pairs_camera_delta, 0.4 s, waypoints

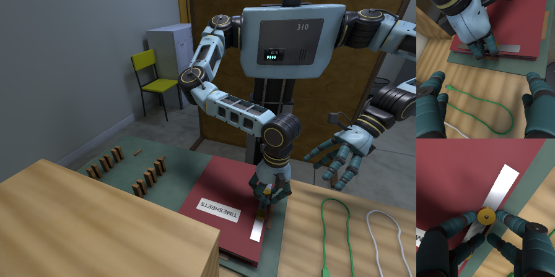R 171 164 566, 4 82 57, 99 -9 5, 25, tips 18 -20 131, 19 22 132, -19 9 127, -19 -9 127. L 299 82 521, -61 75 26, 14 -23 96, 112, tips 18 66 131, 19 -66 131, -19 -67 131, -19 66 131. Base. Camera 519, -5 -82 -57

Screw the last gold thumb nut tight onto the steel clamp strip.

R: position x=+16 y=-7 z=+10 rotation rx=-2.9 ry=-52.4 rz=-36.5 grip=+4 thumb thumb_x=+0 thumb_y=-2 thumb_z=+0 index index_x=+0 index_y=+1 index_z=-1 middle middle_x=+0 middle_y=+10 middle_z=+2 ring ring_x=+0 ring_y=-11 ring_z=+2 | L: position x=+0 y=+0 z=+0 rotation rx=-0.1 ry=+0.0 rz=-0.1 thumb thumb_x=+0 thumb_y=+0 thumb_z=+0 index index_x=+0 index_y=+0 index_z=+0 middle middle_x=+0 middle_y=+0 middle_z=+0 ring ring_x=+0 ring_y=+0 ring_z=+0
